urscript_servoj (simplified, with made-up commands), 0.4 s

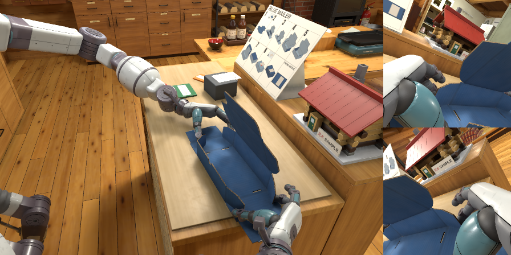R joints 61 36 -9 67 104 -67 1, 832 -339 820, -10 92 -37, 99 11 0, 118, tips 3 -10 149, 30 147 142, 5 111 153. L joints 93 41 -90 92 134 8 0, 821 -34 814, 8 -90 -44, -98 0 -20, 100, tips 27 1 155, 31 -137 150, 6 -102 154. Torso joints 384. Base. Camera 538 -760 1388, 21 79 -57, 96 -26 -1
right: servoj([1.0585, 0.6367, -0.1560, 1.1729, 1.8221, -1.1759, 0.0184])
right: rq_move(1)
right: set_thumb([0.003, -0.010, 0.149])
right: set_index([0.030, 0.147, 0.142])
right: set_middle([0.005, 0.111, 0.153])
left: servoj([1.6319, 0.7128, -1.5677, 1.6118, 2.3407, 0.1335, 0.0024])
left: rq_move(41)
left: set_thumb([0.027, 0.001, 0.155])
left: set_index([0.031, -0.137, 0.150])
left: set_middle([0.006, -0.102, 0.154])
set_torso([0.384])
set_base([0.000, 0.000, 0.0000])

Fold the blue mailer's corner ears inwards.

right: servoj([1.0600, 0.6357, -0.1567, 1.1699, 1.8224, -1.1777, 0.0175])
right: rq_move(64)
right: set_thumb([0.003, 0.012, 0.151])
right: set_index([0.030, 0.148, 0.142])
right: set_middle([0.007, 0.095, 0.155])
left: servoj([1.6199, 0.7088, -1.5597, 1.6096, 2.3278, 0.1421, -0.0042])
left: rq_move(42)
left: set_thumb([0.020, 0.001, 0.154])
left: set_middle([0.006, -0.101, 0.154])
set_base([0.000, 0.000, -0.0002])
